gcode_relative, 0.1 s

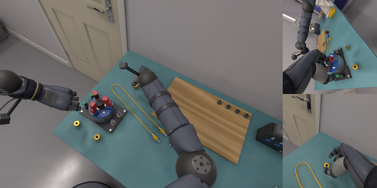R 728 -143 71, 5 39 -92, 99 -14 -1, 21, tips 15 22 125, 15 72 126, 7 43 74, -10 40 66, -21 39 59. L 496 53 141, 35 -6 -93, 8 100 -3, 21, tips 15 -22 124, 15 -72 125, 6 -43 74, -10 -40 66, -21 -39 60. Camera 283 -260 703, 51 10 -86, 23 -97 2

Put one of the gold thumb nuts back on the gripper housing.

T1 G91 G1 X0.1 Y0.7 Z-1.5 A0.0 B0.0 C0.0 S20.5
T2 G91 G1 X-9.2 Y3.1 Z-22.1 A-0.4 B-3.9 C-3.8 S20.8
